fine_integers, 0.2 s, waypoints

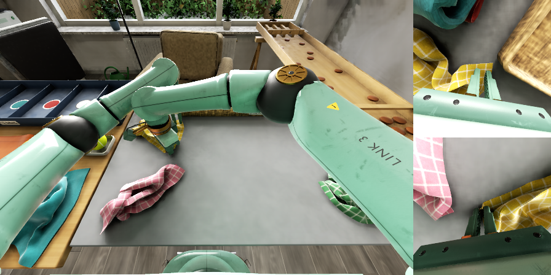R 493 136 783, 0 1 -100, 75 66 0, 9. L 639 124 785, 0 0 -100, 30 -95 0, 11. Base. Head 0 52. Camera 216 0 1205, 62 0 -78, 0 -100 0
49303,13620,78320,-12921,-28602,-78,914,63894,12360,78486,31026,4726,-32,1090,0,0,0,-17,9007

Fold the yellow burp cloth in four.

49260,13639,78058,-12933,-28629,53,614,63946,12371,78414,31026,4727,-33,790,1,22,1,-34,9005
